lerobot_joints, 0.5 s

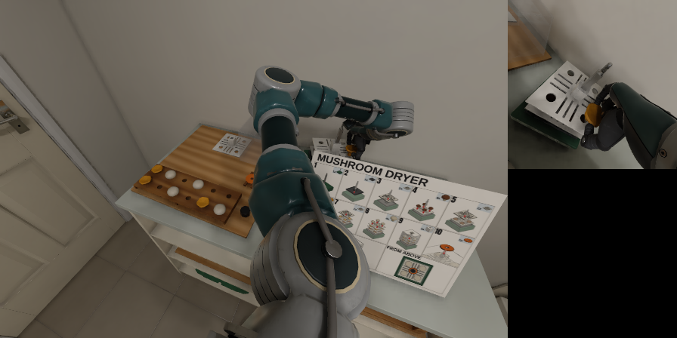R joints 104 62 90 97 -57 -78 -95, -37 -709 158, 0 0 -100, 31 -95 0, 22, tips 17 21 106, 17 72 108, 6 44 65, -10 42 58, -22 41 53. Torso joints 740. Base. Head -68 45. Camera 81 -82 614, 27 -65 -71, -93 -37 0
{"j1.pos": 104.2, "j2.pos": 62.0, "j3.pos": 89.7, "j4.pos": 96.9, "j5.pos": -57.0, "j6.pos": -77.7, "j7.pos": -95.3, "grip.pos": 23, "thumb_x.pos": 16.8, "thumb_y.pos": 21.3, "thumb_z.pos": 106.4, "index_x.pos": 17.0, "index_y.pos": 71.9, "index_z.pos": 108.0, "middle_x.pos": 6.3, "middle_y.pos": 44.3, "middle_z.pos": 65.4, "ring_x.pos": -9.9, "ring_y.pos": 41.6, "ring_z.pos": 58.1, "little_x.pos": -21.8, "little_y.pos": 40.9, "little_z.pos": 53.2, "t1.pos": 739.9, "forward.pos": 0.0, "left.pos": 0.0, "turn_left.pos": 0.0, "pan.pos": -68.0, "tilt.pos": 45.0}

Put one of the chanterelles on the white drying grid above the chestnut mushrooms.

{"j1.pos": 104.2, "j2.pos": 62.7, "j3.pos": 94.0, "j4.pos": 96.7, "j5.pos": -55.8, "j6.pos": -74.4, "j7.pos": -98.2, "grip.pos": 7, "thumb_x.pos": 16.8, "thumb_y.pos": 24.3, "thumb_z.pos": 105.6, "index_x.pos": 17.7, "index_y.pos": 67.5, "index_z.pos": 106.6, "middle_x.pos": 6.3, "middle_y.pos": 44.1, "middle_z.pos": 64.8, "ring_x.pos": -10.0, "ring_y.pos": 41.6, "ring_z.pos": 58.0, "little_x.pos": -21.0, "little_y.pos": 40.7, "little_z.pos": 52.5, "t1.pos": 740.0, "forward.pos": 0.0, "left.pos": 0.0, "turn_left.pos": 0.0, "pan.pos": -68.0, "tilt.pos": 45.0}
